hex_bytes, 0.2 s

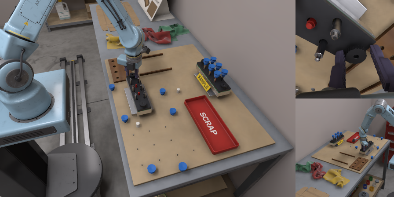R -68 588 704, 0 100 0, -91 0 41, 36. Base. Camera 683, -1 73 69, 100 2 0

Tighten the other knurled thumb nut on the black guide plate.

7A18158007FC8032807EC800800800
